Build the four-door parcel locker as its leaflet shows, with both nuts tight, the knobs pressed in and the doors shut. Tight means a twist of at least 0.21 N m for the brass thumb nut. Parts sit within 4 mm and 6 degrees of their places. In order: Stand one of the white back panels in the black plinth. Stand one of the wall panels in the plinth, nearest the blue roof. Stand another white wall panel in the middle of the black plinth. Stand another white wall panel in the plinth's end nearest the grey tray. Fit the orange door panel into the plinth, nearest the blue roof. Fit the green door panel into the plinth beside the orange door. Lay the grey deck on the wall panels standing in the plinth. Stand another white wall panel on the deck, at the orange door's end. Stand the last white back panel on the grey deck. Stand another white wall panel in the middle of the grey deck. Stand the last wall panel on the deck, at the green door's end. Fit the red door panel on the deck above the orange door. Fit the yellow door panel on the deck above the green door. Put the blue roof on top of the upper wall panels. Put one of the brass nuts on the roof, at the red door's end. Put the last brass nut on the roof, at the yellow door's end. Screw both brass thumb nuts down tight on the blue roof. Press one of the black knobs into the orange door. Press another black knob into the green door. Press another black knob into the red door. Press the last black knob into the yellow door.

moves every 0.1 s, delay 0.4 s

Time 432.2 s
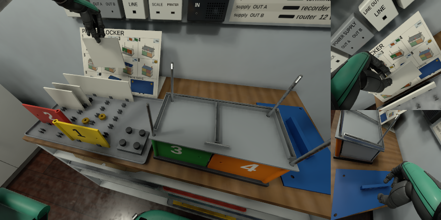C549 R621570296500600500430500572016t515525625i515569625m506543574r490540566l479539559e624533201 L436545387500600500474500404001t516461625i522445626m505446625r487447622l472449609e393532295 E515540

L524458485501507500500
L532471479500513500500
L541486474500517500500
L547495471500518500500
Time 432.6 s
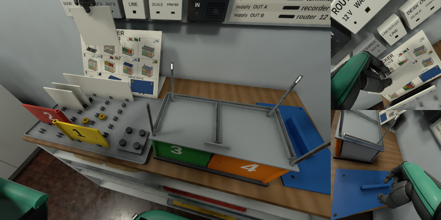C549 R621570296500600500430500572016t515525625i515569625m506543574r490540566l479539559e624533201 L438522386501600500473500404001t516462625i522445626m505446625r487447622l472449609e402523301 E515540

L549500470500518500500
L549500470500518499500e505501504
L550501469499517499500
L551501469499517499500
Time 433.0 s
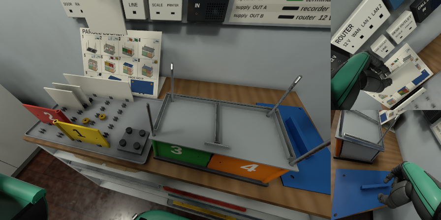C548 R621570296500600500430500572016t515525625i515569625m506543574r490540566l479539559e624533201 L452512378500600501456501410001t516462625i522445626m505446625r487447622l472449609e406518303 E515540

L551502469499518499500
L550501469500518499500
L549502470500517499500
L549502470500517499500e520499509
